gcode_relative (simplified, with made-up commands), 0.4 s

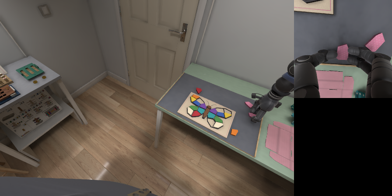R 831 -360 18, 1 0 -100, 98 -17 1, 26, tips 0 -26 159, 15 22 160, -15 23 160. Camera 129 27 714, 60 29 -75, 43 -90 -1

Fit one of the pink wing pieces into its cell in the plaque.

G91 G1 X-8.0 Y36.8 Z21.0 A0.3 B0.8 C4.9 S11.4
